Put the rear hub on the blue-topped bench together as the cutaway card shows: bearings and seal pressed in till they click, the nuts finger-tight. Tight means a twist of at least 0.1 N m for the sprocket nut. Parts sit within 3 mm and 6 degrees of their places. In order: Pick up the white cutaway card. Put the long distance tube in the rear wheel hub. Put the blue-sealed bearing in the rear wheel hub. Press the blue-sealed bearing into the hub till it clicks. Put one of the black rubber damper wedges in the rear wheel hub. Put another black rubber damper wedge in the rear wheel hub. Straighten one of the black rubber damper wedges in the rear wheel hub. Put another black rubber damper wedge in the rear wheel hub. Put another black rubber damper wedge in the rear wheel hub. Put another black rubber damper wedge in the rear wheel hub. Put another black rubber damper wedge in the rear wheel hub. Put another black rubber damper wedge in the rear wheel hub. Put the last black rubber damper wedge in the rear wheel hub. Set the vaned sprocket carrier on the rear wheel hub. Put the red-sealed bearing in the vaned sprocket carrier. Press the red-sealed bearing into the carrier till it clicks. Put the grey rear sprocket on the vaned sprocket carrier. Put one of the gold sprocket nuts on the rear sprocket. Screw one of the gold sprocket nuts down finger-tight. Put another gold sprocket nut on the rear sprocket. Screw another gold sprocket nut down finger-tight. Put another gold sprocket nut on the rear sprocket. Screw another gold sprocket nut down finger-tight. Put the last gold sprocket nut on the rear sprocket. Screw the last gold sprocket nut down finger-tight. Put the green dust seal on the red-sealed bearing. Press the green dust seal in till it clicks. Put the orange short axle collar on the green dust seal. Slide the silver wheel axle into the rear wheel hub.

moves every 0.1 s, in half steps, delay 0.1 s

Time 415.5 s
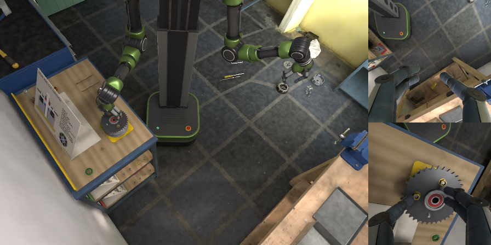C563 R426799409515599493590483459058t500460646i512536647m488536646e456741488 L660744440500600500600500498040t500529645i512472647m488472646e586738482

R524500512t500504500
R513500515
R478500510t500504500
R445500503t500501500
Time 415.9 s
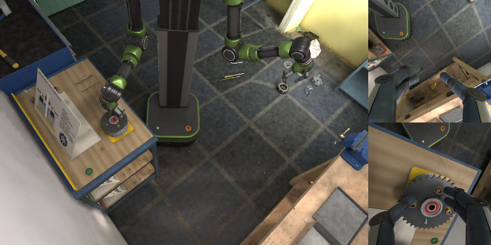C563 R430799411515599493590483459055t500464646i512536647m488536646e457741491 L660744440500600500600500498040t500529645i512472647m488472646e586738482

R444500499t500499500
hold
hold
R499498502
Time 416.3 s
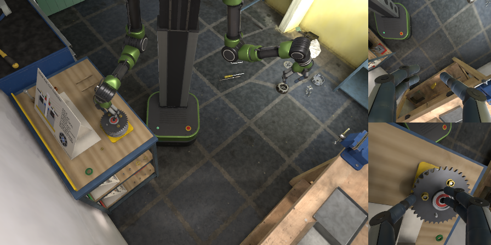C563 R422799411516599493589483459055t500464646i512536647m488536646e456741489 L660744440500600500600500498040t500529645i512472647m488472646e586738482

hold
hold
hold
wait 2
R515500473
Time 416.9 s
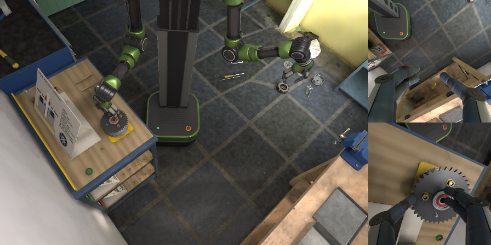C563 R422799411515599493590483459055t500464646i512536647m488536646e456741489 L660744440500600500600500498040t500529645i512472647m488472646e586738482

R529500448
R531500456
R520500488
R505500517
